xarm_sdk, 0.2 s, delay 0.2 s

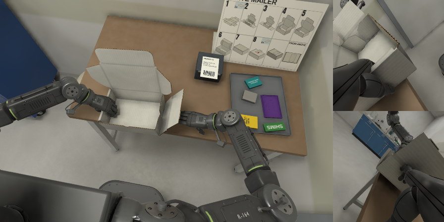R 427 -254 849, 3 31 -95, 7 95 31, 81, tips 13 -31 89, 18 124 74, 3 110 91, -11 111 88, -25 104 71. L 441 96 820, 0 1 -100, -4 100 1, 6, tips 13 -41 104, 17 -59 104, 4 -61 104, -11 -60 102, -23 -60 92. Base. Camera 124 -215 1652, 41 6 -91, 18 -98 1
right.set_servo_cartesian([426.7, -254.5, 849.3, 162.1, 0.1, 175.8])
right.set_gripper_position(850)
right.move_thumb(12.8, -30.8, 89.4)
right.move_index(18.2, 124.2, 73.6)
right.move_middle(3.4, 110.3, 90.8)
right.move_ring(-10.8, 110.7, 87.8)
right.move_little(-25.5, 104.2, 71.1)
left.set_servo_cartesian([441.0, 95.5, 819.6, 179.4, 0.1, -177.8])
left.set_gripper_position(64)
left.move_thumb(12.5, -41.2, 103.9)
left.move_index(17.2, -59.0, 104.5)
left.move_middle(3.8, -60.7, 104.5)
left.move_ring(-10.6, -59.7, 102.0)
left.move_little(-23.4, -60.5, 91.5)
base.move(0.0, 0.0, 0.0)

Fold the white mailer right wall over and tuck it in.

right.set_servo_cartesian([413.2, -318.2, 847.2, 165.8, 0.0, 168.1])
right.move_thumb(12.3, -30.9, 89.2)
right.move_index(17.4, 111.4, 88.8)
right.move_middle(3.4, 110.8, 90.7)
right.move_ring(-10.8, 110.8, 87.7)
right.move_little(-26.0, 105.9, 69.7)
left.set_servo_cartesian([440.8, 95.7, 819.3, 179.4, 0.1, -177.7])
left.set_gripper_position(1)
left.move_thumb(13.6, -50.1, 101.0)
left.move_index(17.2, -53.8, 103.6)
left.move_middle(3.8, -59.1, 104.5)
left.move_ring(-10.5, -56.6, 101.1)
left.move_little(-23.4, -59.3, 91.5)
base.move(0.0, 0.1, 0.0)
